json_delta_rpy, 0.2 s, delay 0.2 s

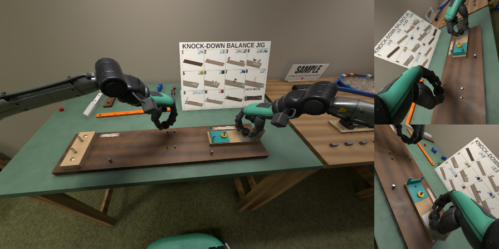R 449 -251 73, 1 0 -100, 85 52 0, 28, tips 15 24 125, 24 67 125, 6 67 125, -10 41 66, -21 39 59. L 471 34 107, 0 1 -100, -64 77 1, 23, tips 16 -27 125, 24 -64 125, 7 -66 126, -10 -41 61, -21 -40 56. Base. Head -5 38. Camera 146 -8 434, 69 -7 -72, -9 -100 1

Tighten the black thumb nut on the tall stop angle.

{"right": {"position": {"x": -0.1, "y": -0.4, "z": -0.1}, "rotation": {"roll": 0.0, "pitch": 0.0, "yaw": -1.2}, "grip": 0.07, "thumb": {"thumb_x": 0.5, "thumb_y": 4.3, "thumb_z": -1.7}, "index": {"index_x": -0.7, "index_y": -3.1, "index_z": -0.9}, "middle": {"middle_x": 0.1, "middle_y": -3.0, "middle_z": -1.4}, "ring": {"ring_x": 0.0, "ring_y": 0.0, "ring_z": -1.0}, "little": {"little_x": 1.0, "little_y": 0.0, "little_z": -1.3}}, "left": {"grip": 0.08}}
